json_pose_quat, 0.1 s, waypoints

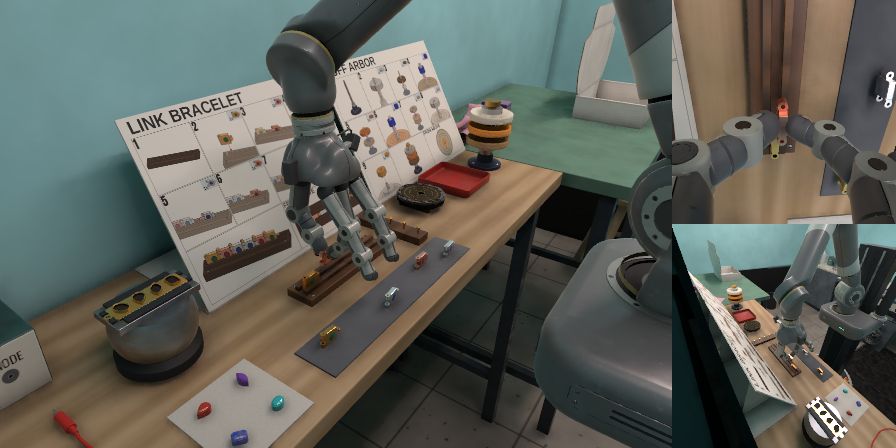R 502 80 72, -11 0 -99, -99 1 11, 3, tips 0 -15 175, 30 97 175, 0 11 177, -30 100 174. Camera 79 600 473, 54 -69 -48, -79 -61 0
{"arm": {"position": [0.502, 0.080, 0.072], "rotation": [0.041, 0.704, -0.708, -0.040], "gripper": 0.003, "thumb": [0.000, -0.015, 0.175], "index": [0.030, 0.097, 0.175], "middle": [0.000, 0.011, 0.177], "ring": [-0.030, 0.100, 0.174]}}

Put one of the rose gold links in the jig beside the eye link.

{"arm": {"position": [0.505, 0.079, 0.071], "rotation": [0.039, 0.705, -0.707, -0.037], "gripper": 0.001, "thumb": [0.000, -0.008, 0.172], "index": [0.030, 0.095, 0.177], "middle": [0.000, 0.000, 0.172], "ring": [-0.030, 0.099, 0.175]}}
